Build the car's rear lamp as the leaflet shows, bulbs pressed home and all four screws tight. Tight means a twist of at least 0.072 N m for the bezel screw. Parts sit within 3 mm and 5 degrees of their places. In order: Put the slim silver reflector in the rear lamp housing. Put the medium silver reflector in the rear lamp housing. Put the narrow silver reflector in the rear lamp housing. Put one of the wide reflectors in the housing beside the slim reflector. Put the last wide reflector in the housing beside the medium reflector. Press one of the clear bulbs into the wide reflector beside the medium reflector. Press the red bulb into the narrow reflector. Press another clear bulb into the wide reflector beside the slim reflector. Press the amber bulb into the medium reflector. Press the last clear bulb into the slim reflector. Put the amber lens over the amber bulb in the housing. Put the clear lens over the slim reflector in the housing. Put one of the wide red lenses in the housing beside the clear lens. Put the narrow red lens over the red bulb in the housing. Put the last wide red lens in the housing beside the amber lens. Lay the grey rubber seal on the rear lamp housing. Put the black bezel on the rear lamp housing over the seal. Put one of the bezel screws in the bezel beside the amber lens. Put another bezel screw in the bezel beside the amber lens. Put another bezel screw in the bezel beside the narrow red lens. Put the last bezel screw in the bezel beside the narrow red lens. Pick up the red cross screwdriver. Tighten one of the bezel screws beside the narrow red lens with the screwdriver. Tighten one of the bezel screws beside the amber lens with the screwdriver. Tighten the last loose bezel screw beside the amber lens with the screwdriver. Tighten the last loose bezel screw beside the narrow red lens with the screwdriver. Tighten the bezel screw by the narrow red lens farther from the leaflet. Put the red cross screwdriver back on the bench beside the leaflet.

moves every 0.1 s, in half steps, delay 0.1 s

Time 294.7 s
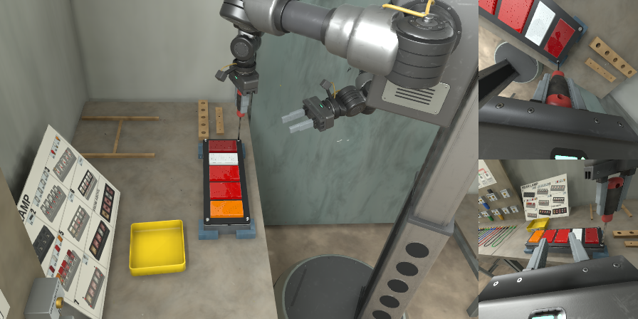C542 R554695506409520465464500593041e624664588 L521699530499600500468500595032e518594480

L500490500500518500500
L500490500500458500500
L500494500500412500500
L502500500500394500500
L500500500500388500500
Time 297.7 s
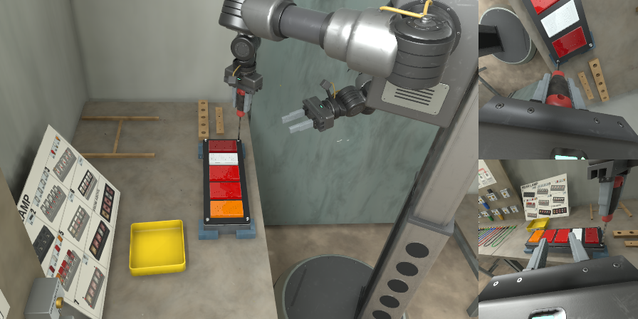C542 R554695506409521465464500593041e624665589 L521698530500600500419500558032e517598478

L499476488500496500500
L497482476500492500500
L490490461500486500500
L482496443500482500500
L479500423500474500500
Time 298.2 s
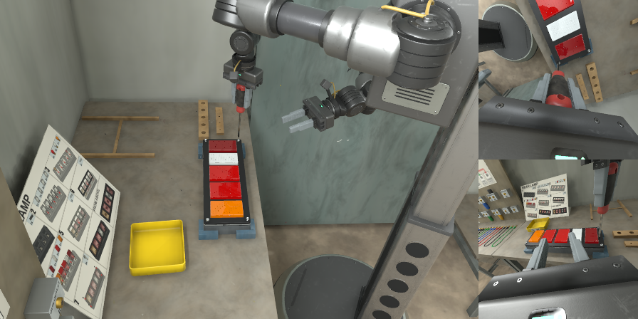C542 R554695506409520465464500593041e624665589 L520693525500600500415500552032e512594473

L478500409500470500500
L480500401500468500500
L478498397500466498500
L476500395500464498500
L476500397498464500500
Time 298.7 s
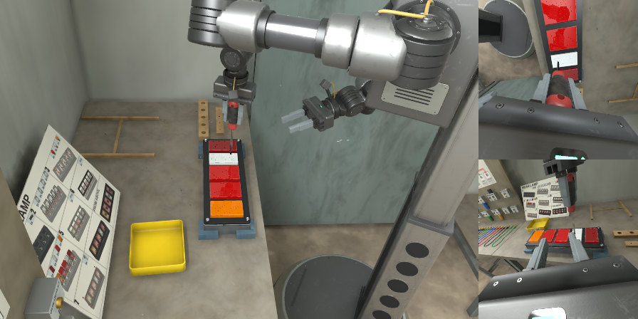C542 R554695506409521465464500593041e624665589 L514693501500600500404500527032e500594450

L476500397498464500500
L478498397500466500500e484492399
L475500393500466500500
L473502393500466500500
L476502395500466498500
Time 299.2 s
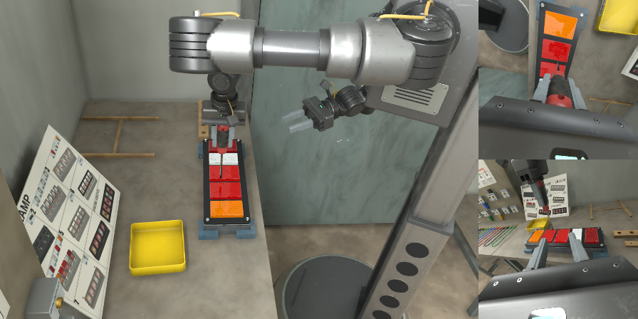C542 R554695506409521465464500593041e624665589 L506693471500600500400500490032e494593416

L476500399500466500500
L479500411498470500500
L483498425498474500500
L489498447500482500500
L492498464500488500500
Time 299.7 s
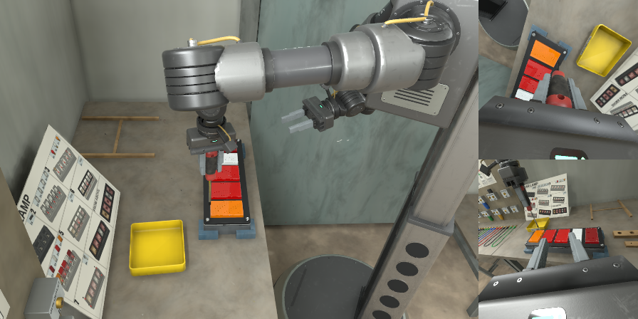C542 R554695506409521465464500593041e624665589 L500693449500600500406500465032e496593396

L495498478498492500500
L497498486500488500500e503492488
L498500494500454500500e502498494
L500500498500414500500
L502498500500396500500
